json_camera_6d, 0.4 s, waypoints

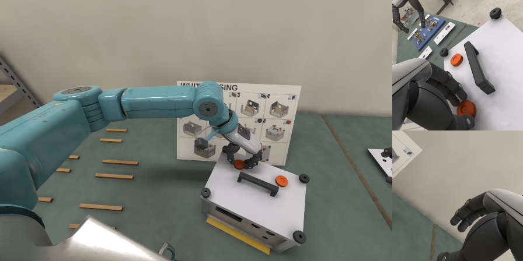R 481 91 429, 12 23 97, 20 -96 20, 45, tips 15 17 124, 24 77 125, 6 77 125. L 127 92 506, 0 68 73, -98 -14 13, 24, tips 15 -27 124, 24 -66 125, 6 -67 125. Base. Head 23 47. Camera 1442, 0 -68 -73
{"right": {"position": [0.481, 0.091, 0.429], "rotation": [-0.972, -0.171, 0.159, 0.202, -0.959, 0.201], "gripper": 0.045, "thumb": [0.015, 0.017, 0.124], "index": [0.024, 0.077, 0.125], "middle": [0.006, 0.077, 0.125]}, "left": {"position": [0.127, 0.092, 0.506], "rotation": [-0.196, 0.720, -0.665, -0.981, -0.143, 0.133], "gripper": 0.024, "thumb": [0.015, -0.027, 0.124], "index": [0.024, -0.066, 0.125], "middle": [0.006, -0.067, 0.125]}, "base": [0.000, 0.000, 0.000], "head": [0.409, 0.824]}

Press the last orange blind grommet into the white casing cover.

{"right": {"position": [0.481, 0.091, 0.430], "rotation": [-0.972, -0.171, 0.159, 0.202, -0.959, 0.201], "gripper": 0.045, "thumb": [0.015, 0.016, 0.124], "index": [0.024, 0.077, 0.125], "middle": [0.006, 0.078, 0.125]}, "left": {"position": [0.127, 0.093, 0.507], "rotation": [-0.196, 0.720, -0.666, -0.981, -0.144, 0.133], "gripper": 0.033, "thumb": [0.015, -0.024, 0.124], "index": [0.024, -0.070, 0.125], "middle": [0.006, -0.072, 0.125]}, "base": [0.000, 0.000, 0.000], "head": [0.408, 0.824]}
